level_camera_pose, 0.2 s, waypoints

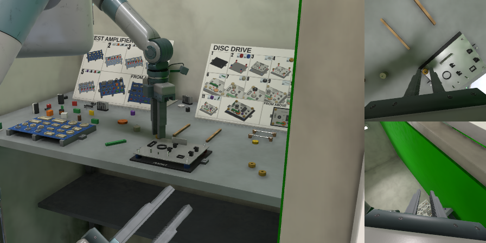R -8 343 620, 64 -46 61, 69 69 -21, 30. L -70 468 1300, 0 100 0, 52 0 -86, 28. Base. Camera 512, 0 31 95, 100 -1 0
R498586405564454561569569479030 L482617575500600500552500414028 B500500500

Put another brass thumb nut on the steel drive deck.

L483612574500600500553500415028
